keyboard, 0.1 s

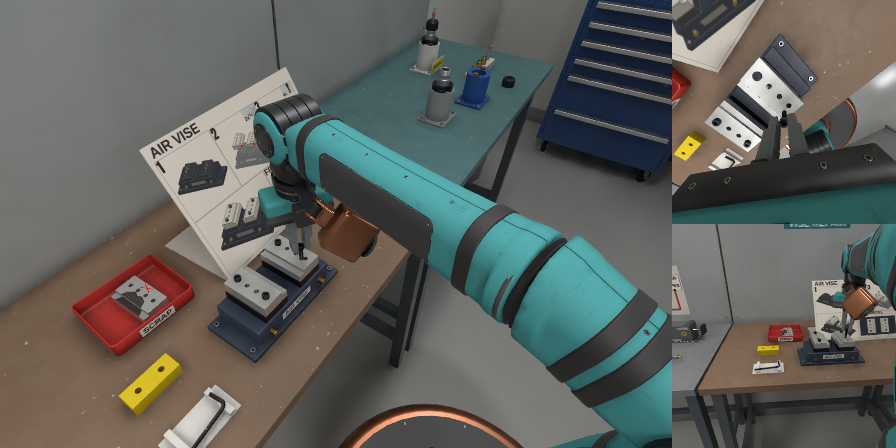R -61 522 509, 0 100 0, 92 0 40, 12. Camera 1525, 0 68 73, 100 0 0

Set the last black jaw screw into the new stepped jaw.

> d2 w2 x11
